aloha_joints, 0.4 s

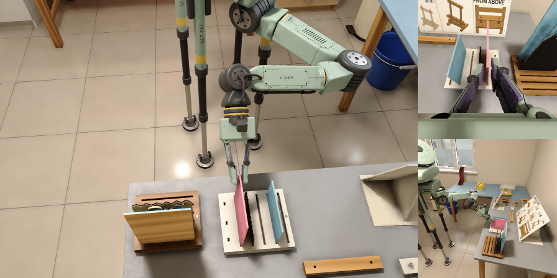R joints -32 83 79 131 140 90 -78, 721 -252 127, 77 -25 -59, -27 -96 5, 15. Torso joints 555. Base. Camera 1124 -472 924, -55 19 -81, 35 94 -1
[-0.562, 1.457, 1.371, 2.283, 2.451, 1.568, -1.354, 0.12, 0.555, 0.000, 0.000, 0.000]

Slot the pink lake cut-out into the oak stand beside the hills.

[-0.553, 1.445, 1.397, 2.244, 2.478, 1.536, -1.341, 0.12, 0.555, 0.000, 0.000, 0.000]
